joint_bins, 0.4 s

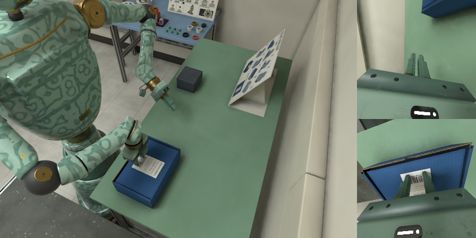R joints 66 12 -94 90 91 -97 106, 391 -2 870, 1 0 -100, -7 100 0, 31. L joints 23 71 -71 129 -15 -55 19, 398 267 931, 84 -18 -50, -49 10 -86, 8. Torso joints 407. Base. Camera 772 -327 1726, -32 54 -78, 87 50 -1

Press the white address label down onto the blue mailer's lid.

129 124 131 114 129 130 117 102 128 128 128 128 128 129 128 21 128 128 128 128
